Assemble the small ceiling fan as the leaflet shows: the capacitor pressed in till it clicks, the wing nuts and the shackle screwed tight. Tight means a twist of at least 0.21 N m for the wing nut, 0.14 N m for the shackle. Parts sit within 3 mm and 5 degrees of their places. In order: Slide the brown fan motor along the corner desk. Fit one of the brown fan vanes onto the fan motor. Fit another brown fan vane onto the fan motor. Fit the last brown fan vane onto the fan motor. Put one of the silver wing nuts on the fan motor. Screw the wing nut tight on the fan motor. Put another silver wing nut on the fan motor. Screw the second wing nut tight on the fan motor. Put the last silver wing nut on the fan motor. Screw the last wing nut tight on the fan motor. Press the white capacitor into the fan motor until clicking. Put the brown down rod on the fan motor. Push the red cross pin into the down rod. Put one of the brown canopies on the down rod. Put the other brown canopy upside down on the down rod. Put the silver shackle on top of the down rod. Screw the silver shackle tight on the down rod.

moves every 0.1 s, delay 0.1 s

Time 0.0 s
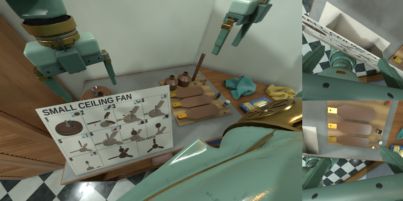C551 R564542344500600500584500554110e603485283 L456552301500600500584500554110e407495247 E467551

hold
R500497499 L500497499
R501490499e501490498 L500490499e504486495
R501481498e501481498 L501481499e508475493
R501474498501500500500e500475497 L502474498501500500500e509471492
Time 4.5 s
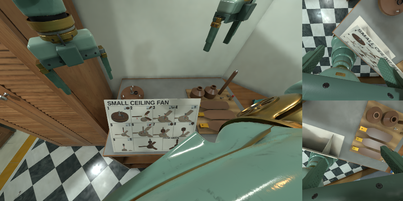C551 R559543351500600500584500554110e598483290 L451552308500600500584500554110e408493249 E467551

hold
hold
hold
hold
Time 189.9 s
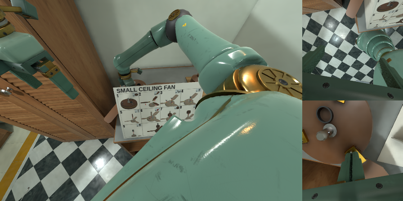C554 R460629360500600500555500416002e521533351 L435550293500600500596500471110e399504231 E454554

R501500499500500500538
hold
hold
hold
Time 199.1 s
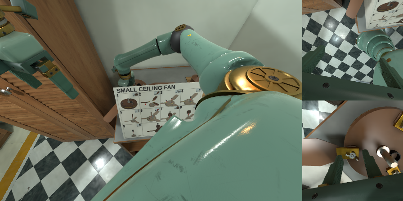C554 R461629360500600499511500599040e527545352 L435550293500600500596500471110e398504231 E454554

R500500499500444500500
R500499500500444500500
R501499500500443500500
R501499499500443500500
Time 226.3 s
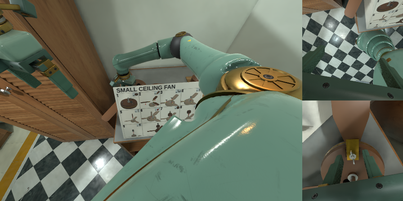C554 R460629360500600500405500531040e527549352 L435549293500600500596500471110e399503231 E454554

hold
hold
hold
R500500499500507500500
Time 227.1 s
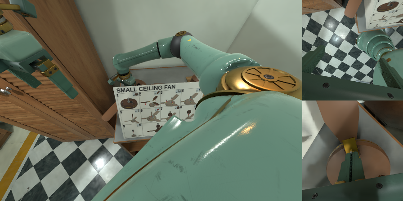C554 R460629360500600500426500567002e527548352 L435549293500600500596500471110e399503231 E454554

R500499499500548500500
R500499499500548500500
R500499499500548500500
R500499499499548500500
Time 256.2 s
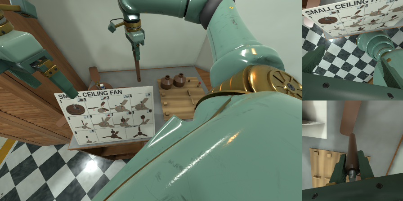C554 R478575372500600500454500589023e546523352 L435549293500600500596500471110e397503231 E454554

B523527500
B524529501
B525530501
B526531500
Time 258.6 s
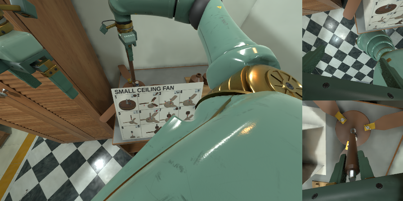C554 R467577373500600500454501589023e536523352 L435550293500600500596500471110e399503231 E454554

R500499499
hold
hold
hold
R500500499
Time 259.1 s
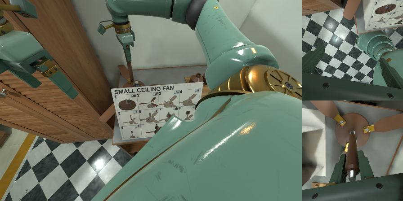C554 R467577373500600500454500589023e536524352 L435549293500600500596500471110e399503231 E454554

R500502499500499499500
R500504500500498499500
R500505500
R501505500
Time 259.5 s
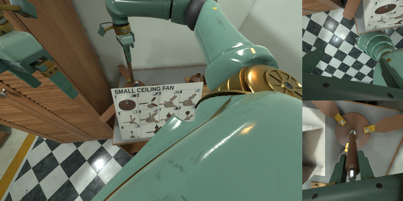C554 R467579373501600500453501588023e536524353 L435550293500600500596500471110e399503231 E454554

R501504500
R500504500
R500505500
R500505500
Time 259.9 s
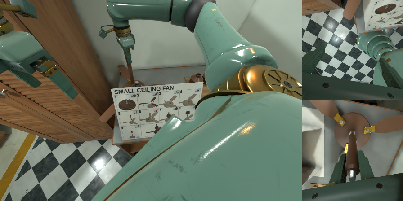C554 R466582373501600500453501588023e536526353 L435549293500600500596500471110e399503231 E454554

R501505500
R501504500
R501504500
R501505500
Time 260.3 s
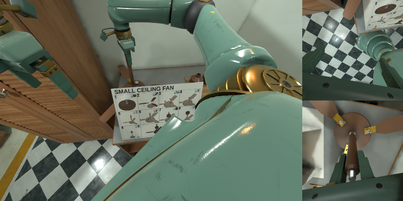C554 R466584373500600499453501588023e536527353 L435549293500600500596500471110e399503231 E454554

R501505500
R501505500
R500504500
R500504500
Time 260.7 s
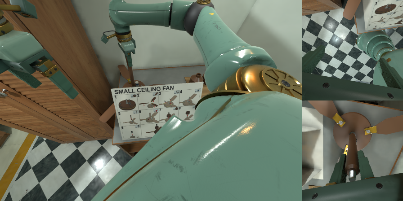C554 R467587373500600499453501588023e536528353 L435549293500600500596500471110e399503231 E454554

R501505500
R501505500
R501504500
R500504500
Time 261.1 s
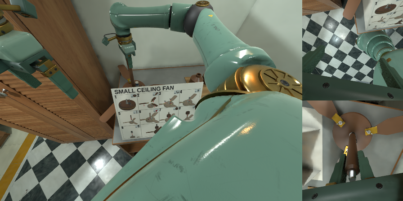C554 R467589373500600499453501588023e536530353 L435549293500600500596500471110e399503231 E454554

R500504499
R501504499
R501505499
R501504500
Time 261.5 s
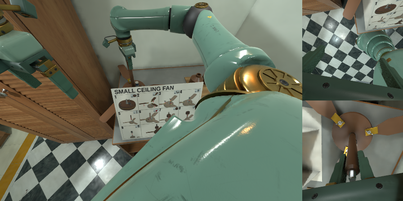C554 R467591373500600499453501588023e536531353 L435549293500600500596500471110e399503231 E454554

R501502500
hold
hold
R500500500
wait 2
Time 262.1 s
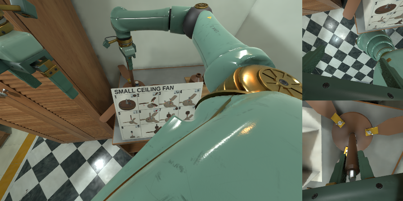C554 R466591373500600499453501588023e535531353 L435550293500600500596500471110e399503231 E454554

hold
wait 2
R501500500500500500521
hold
R500500499
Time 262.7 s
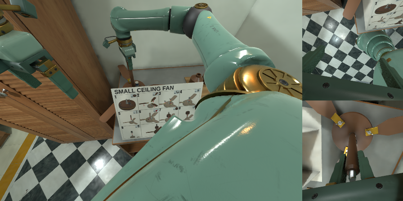C554 R467591373501600499453501588043e536531353 L435549293500600500596500471110e399503231 E454554

hold
R500494499
R500484499
R499473500
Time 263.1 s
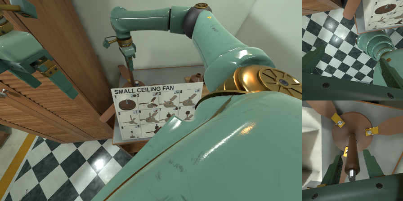C554 R467590373501600499453501588044e536529353 L435549293500600500596500471110e399503231 E454554

R499462500
R503460500501500500503
R510465499
R521475500500500500492
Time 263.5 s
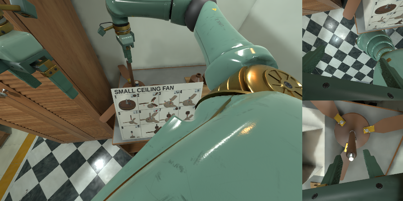C554 R467575373500600500453500588047e537522352 L435550293500600500596500471110e399503231 E454554

R532488502
R536497503499500499489
R531500502
R521500501
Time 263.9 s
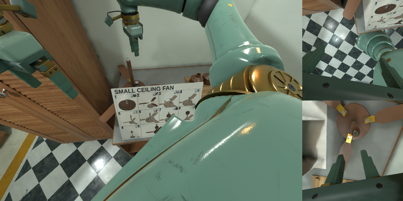C554 R480570374500600500453500588034e549522352 L435549293500600500596500471110e399503231 E454554

R510500500500500500500
hold
hold
hold
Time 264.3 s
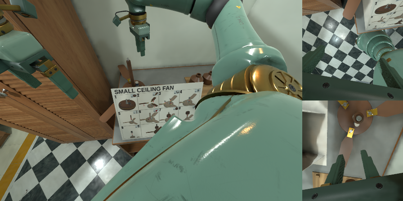C554 R484570374500600500453500588034e552523351 L435549293500600500596500471110e399503231 E454554

R500499500 B497496500
B492490500
B487482500
B482476499
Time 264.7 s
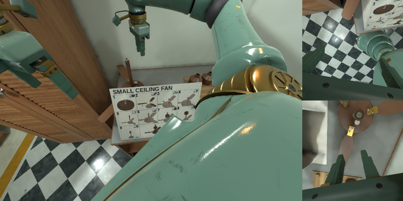C554 R484570374501600500453501588034e552523352 L435550293500600500596500471110e399503231 E454554

B478471499
B476469499
B476468499
B478470499
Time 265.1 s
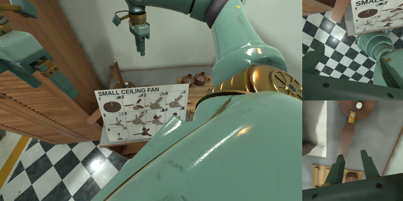C554 R484570374500600500453500588034e551523352 L435549293500600500596500471110e399503231 E454554

B481475500
B485481500
B490487500
hold
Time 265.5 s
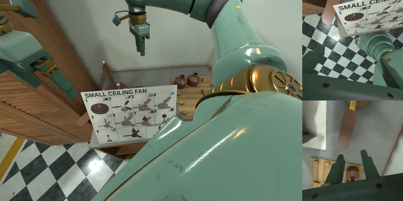C554 R484570374500600500453500588034e551523351 L435549293500600500596500471110e398503231 E454554

hold
hold
hold
hold
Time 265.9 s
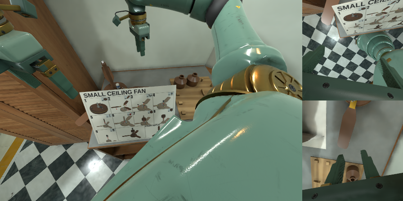C554 R484570374500600500453500588034e552523351 L435550293500600500596500471110e399503231 E454554

hold
hold
R509504502502499497500
R521508504504497493500
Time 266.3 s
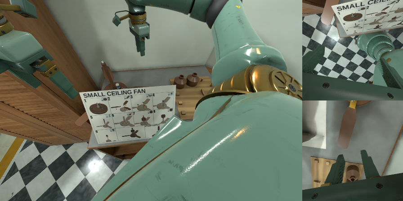C554 R485571375502600501452500588034e552523351 L435550293500600500596500471110e399503231 E454554

R532511505506496489500
R539513506508495486500
R542514507509494485500
R542515508510494485500
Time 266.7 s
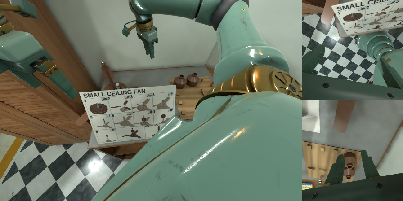C554 R500576378520597513446500584034e559525350 L435549293500600500596500471110e399503231 E454554

R542516508510494485500
R543517507510494485500
R545517506510495486500
R549516505509496488500
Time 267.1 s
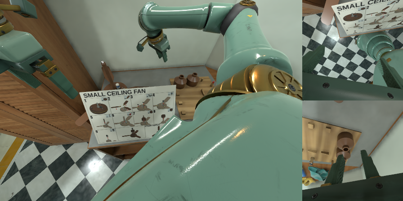C554 R519584381537588529439500579034e568530348 L435549293500600500596500471110e399503231 E454554

R552516503508496490500
R554516501507496490500
R555516499508496490500
R555516499508496491500
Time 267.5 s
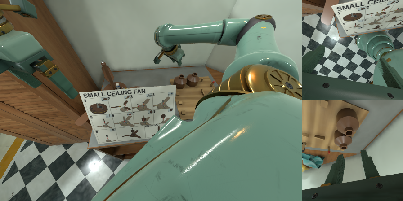C554 R542591382547578541434500575034e584536339 L435549293500600500596500471110e399503231 E454554

R554516499508497491500
R554516499508497491500
R553516499508496491500e531510465
R552516499509496491500e529510464
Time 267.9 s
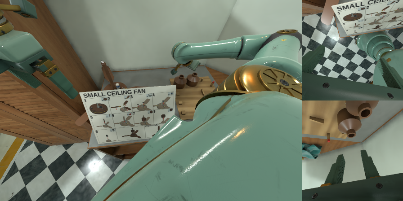C554 R565598382554566552430500572034e599541326 L435549293500600500596500471110e399503231 E454554

R553516500509496492500
R554517500509496492500
R555517499509496492500
R554517499509496492500
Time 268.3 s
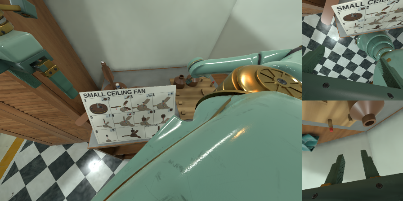C554 R588605382558551563426500568034e608542312 L435550293500600500596500471110e399503231 E454554

R551518500509496492500
R547520503508497493500e499485504
R539523507506498495500e489487522
R530526511504499497500e483492531
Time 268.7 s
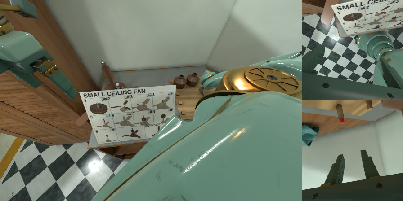C554 R608614384559538571423500564034e608537313 L435549293500600500596500471110e399503231 E454554

R520525512502499499500e481500531
R512520511e483503525
R505512507e489503515
hold
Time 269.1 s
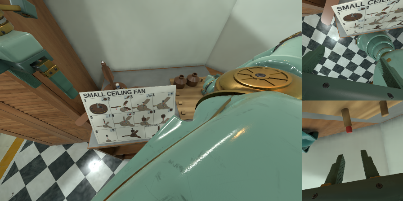C554 R614622388559536572422500563034e601537323 L435549293500600500596500471110e399503231 E454554

hold
hold
R501508502
R503516504e486507518
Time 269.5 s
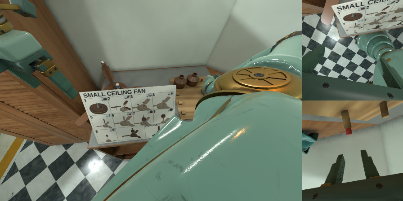C554 R614623388559536572423500563034e600538324 L435549293500600500596500471110e399503231 E454554

R503518505e483509520
R503516504e485508516
R502509502
hold
